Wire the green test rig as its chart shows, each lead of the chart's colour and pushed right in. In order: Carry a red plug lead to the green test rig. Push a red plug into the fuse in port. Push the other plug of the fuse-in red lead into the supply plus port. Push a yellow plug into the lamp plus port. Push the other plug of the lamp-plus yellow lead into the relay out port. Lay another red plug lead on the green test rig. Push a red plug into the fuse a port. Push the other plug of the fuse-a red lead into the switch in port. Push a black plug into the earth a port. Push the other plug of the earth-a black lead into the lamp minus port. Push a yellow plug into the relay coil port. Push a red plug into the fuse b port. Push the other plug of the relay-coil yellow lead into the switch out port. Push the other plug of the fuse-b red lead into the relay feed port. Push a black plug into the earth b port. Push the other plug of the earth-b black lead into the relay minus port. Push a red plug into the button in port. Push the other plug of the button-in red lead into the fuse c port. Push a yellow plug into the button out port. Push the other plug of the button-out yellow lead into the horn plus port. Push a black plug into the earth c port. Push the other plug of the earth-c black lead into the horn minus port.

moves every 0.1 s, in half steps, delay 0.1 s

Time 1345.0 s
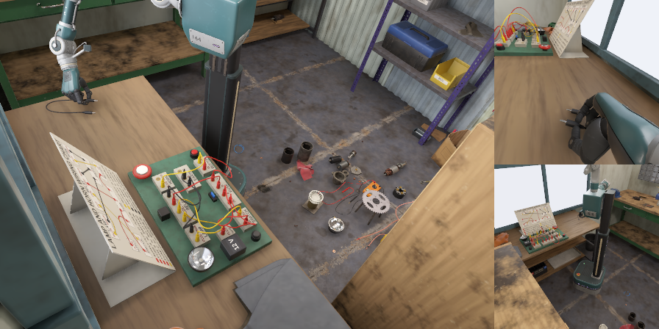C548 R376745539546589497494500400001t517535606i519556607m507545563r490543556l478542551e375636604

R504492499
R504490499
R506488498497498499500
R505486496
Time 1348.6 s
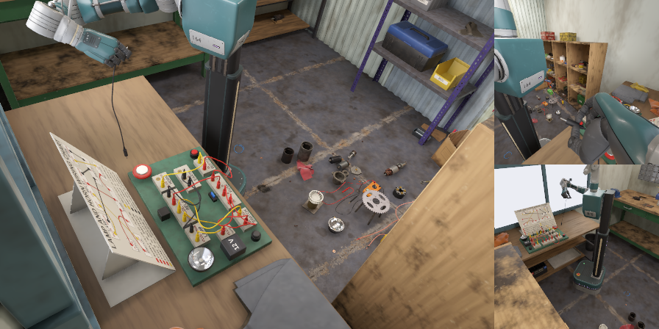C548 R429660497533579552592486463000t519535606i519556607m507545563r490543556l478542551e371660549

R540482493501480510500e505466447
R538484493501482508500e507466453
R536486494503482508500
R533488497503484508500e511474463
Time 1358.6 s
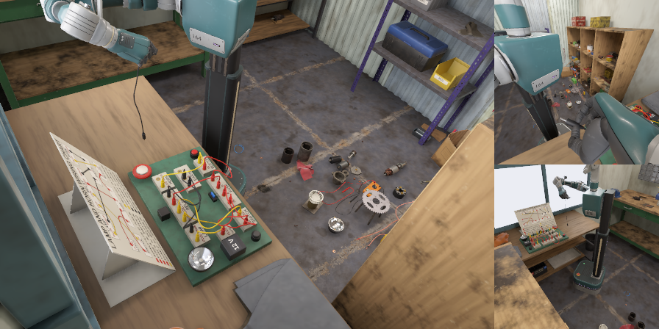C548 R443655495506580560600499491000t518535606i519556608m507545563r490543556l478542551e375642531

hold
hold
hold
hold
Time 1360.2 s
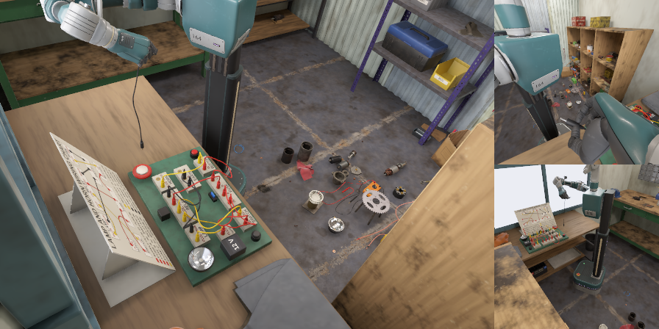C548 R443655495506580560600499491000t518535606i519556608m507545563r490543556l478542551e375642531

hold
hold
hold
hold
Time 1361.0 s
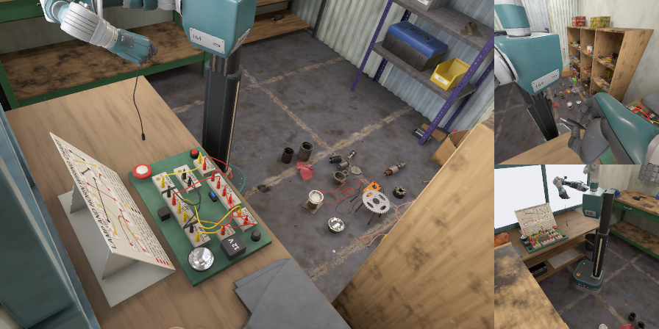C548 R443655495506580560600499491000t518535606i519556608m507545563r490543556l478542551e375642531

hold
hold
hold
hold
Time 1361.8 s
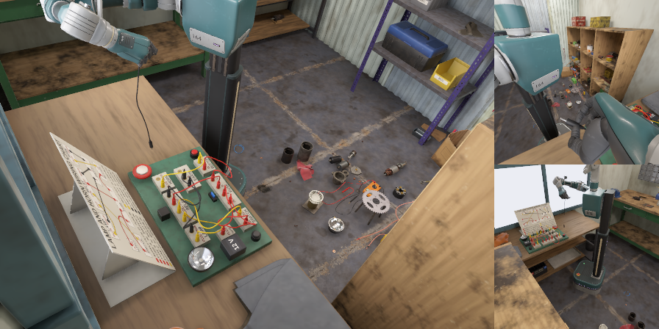C548 R443655495506580560600499491000t518535606i519556608m507545563r490543556l478542551e375642531

R502504499e498492505
R504510499
R504516499e498492505
R504524499
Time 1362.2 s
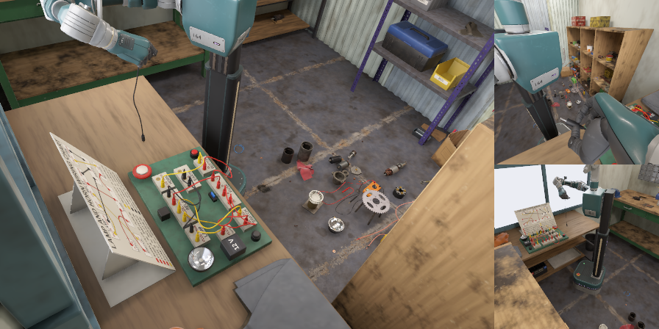C548 R443657494506580560600499491000t518535606i519556608m507545563r490543556l478542551e375641531

R504524499
R506528498
R507528496
R505524496
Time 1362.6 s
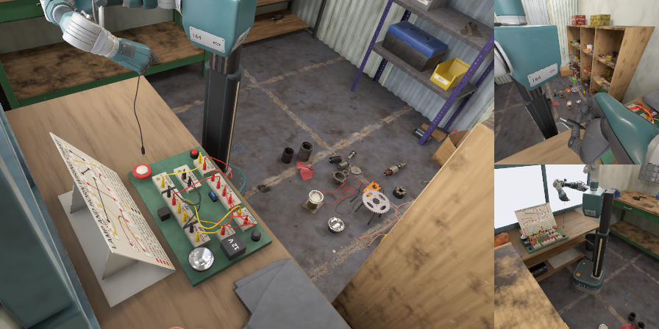C548 R443662494506580560600499491000t518535606i519556608m507545563r490543556l478542551e375642532

R506520498
R504512501
R504506501
hold
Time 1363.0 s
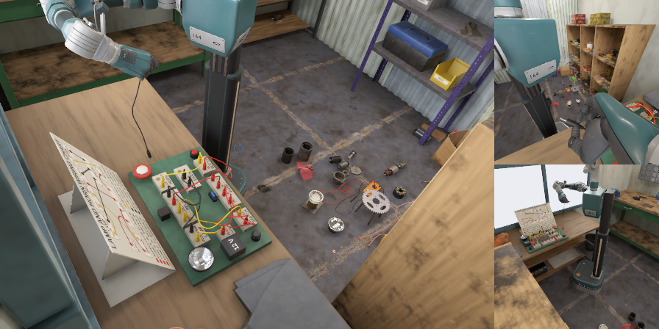C548 R443666493506580560600499491000t518535606i519556608m507545563r490543556l478542551e375644531

hold
R503500501
hold
hold
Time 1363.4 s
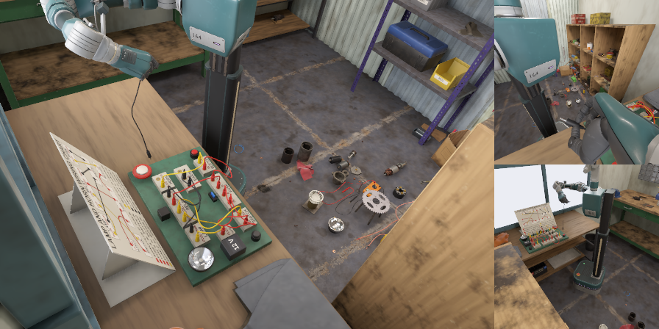C548 R443666493506580560600499491000t518535606i519556608m507545563r490543556l478542551e375644531

hold
hold
hold
hold
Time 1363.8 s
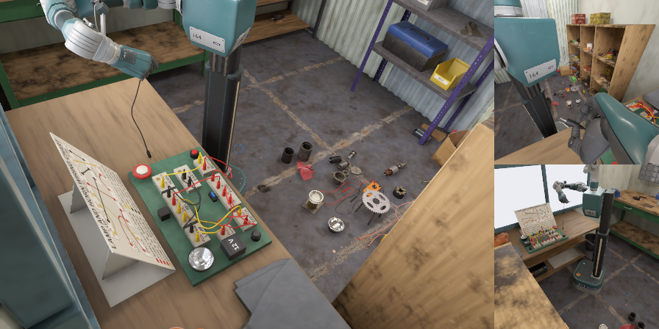C548 R443666493506580560600499491000t518535606i519556608m507545563r490543556l478542551e375645531

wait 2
R499498504
R498498507
R497496510
R498496511
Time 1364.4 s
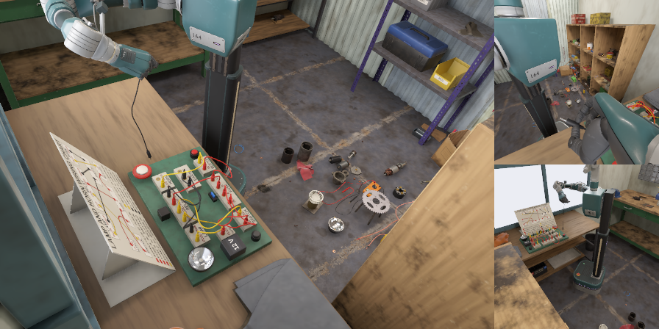C548 R443666494506580560600499491000t518535606i519556608m507545563r490543556l478542551e375644532

R494496515
R493498515
R490496514
R492496513
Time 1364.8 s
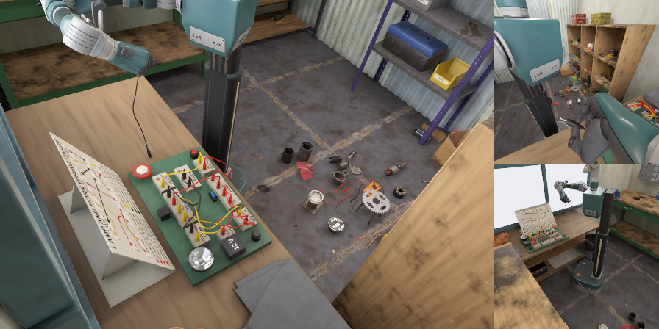C548 R441665497506580560600499491000t518535606i519556608m507545563r490543556l478542551e374644535

R494498513
R496498512
R496498508
R499498504
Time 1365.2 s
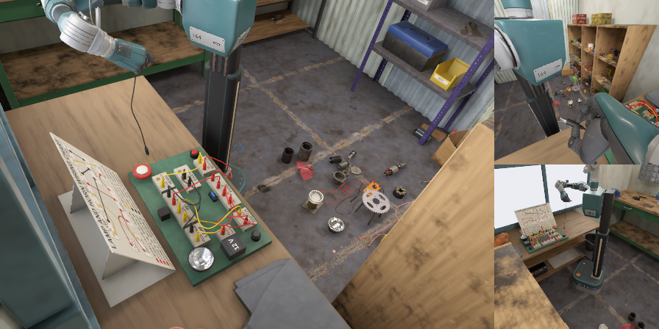C548 R439665499506580560600499491000t518535606i519556608m507545563r490543556l478542551e373644538

R501498504
hold
hold
hold
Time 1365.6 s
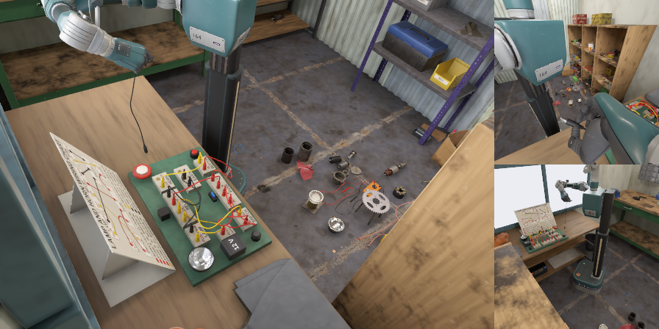C548 R439665499506580560600499491000t518535606i519556608m507545563r490543556l478542551e372644538

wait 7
R506498498498500501500
R509498495
R510498492498500501500
R511500490498500501500
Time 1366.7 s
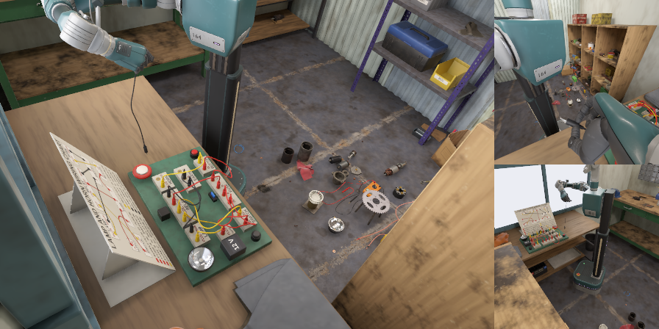C548 R439665499506580559600500491000t518535606i519556608m507545563r490543556l478542551e372644538

R513502489496500501500
R517502488494500502500
R518500485494500500500
R521500480494500500500
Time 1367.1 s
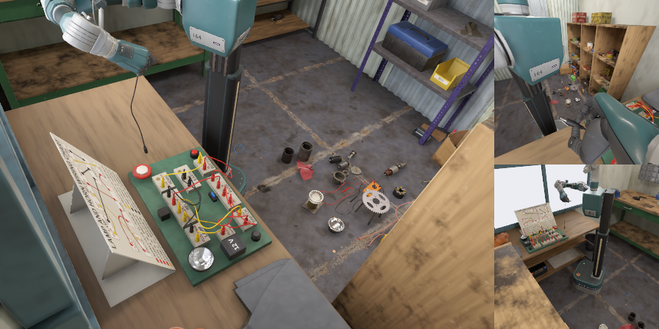C548 R442665495505582557600500491000t518535606i519556608m507545563r490543556l478542551e374644535

R522502478494500500500
R525502475492500501500
R528504469490500501500
R531508466490500501500
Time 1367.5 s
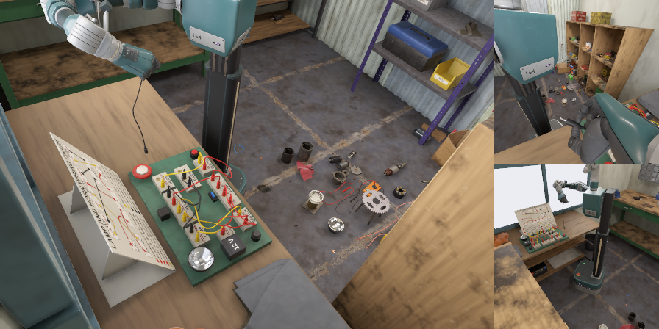C548 R446666489505585552600500491000t518535606i519556608m507545563r490543556l478542551e376644529

R534510463490500501500
R535512461488500502500
R539512459486500503500
R540512461484500501500
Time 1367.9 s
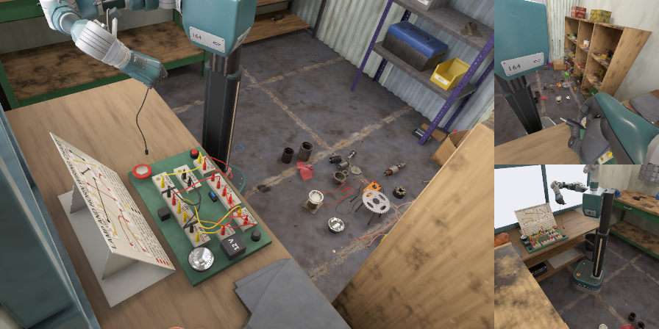C548 R452668482504589546600500492000t518535606i519556608m507545563r490543556l478542551e379644524

R541514461482500502500
R539516459479498501500
R541522459475498502500
R543528460471500501500
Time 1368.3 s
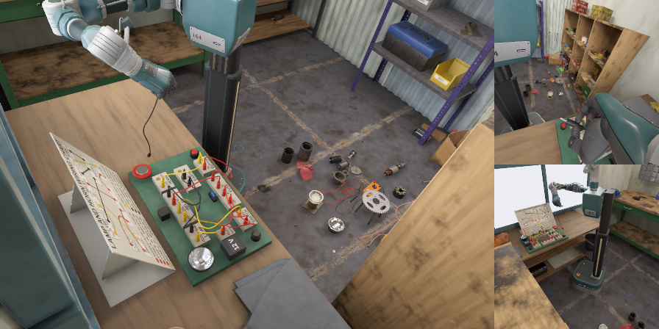C548 R461672472502595532600500493000t518535606i519556608m507545563r490543556l478542551e385644516

R546532461467500503500
R546532461467500503500
R543532466466498501500
R538534470466498501500
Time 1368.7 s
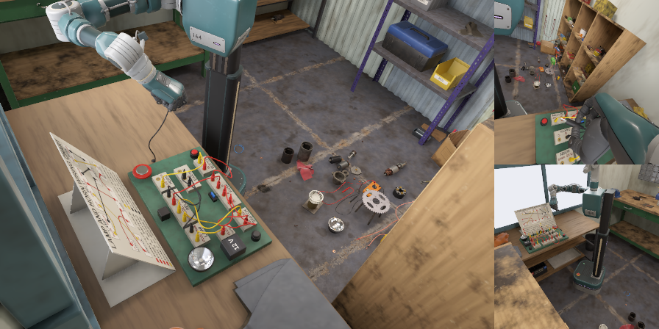C548 R468678464501599513600500493000t518535606i519556607m507545563r490543556l478542551e387645513

R531536474467500503500
R526534478467500503500
R522532484466498501500
R518530485468498500500
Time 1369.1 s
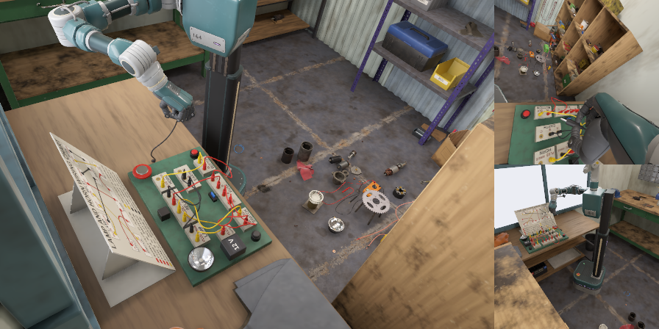C548 R474686457499599487600500494000t518535606i519556607m507545563r490543556l478542551e388649512

R515530489471498501500
R516530490473498501500
R514528491475498500500
R510526492477498501500
